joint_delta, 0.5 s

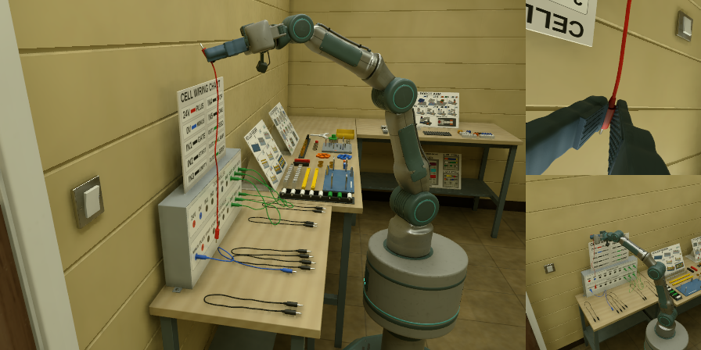R joints -35 13 53 2 39 9, 597 406 666, 78 57 -25, -55 82 17, 8. Torso joints 28. Base. Camera 125 1365 716, 30 -89 -34, -95 -32 0

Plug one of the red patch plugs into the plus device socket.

R499499502499499501499
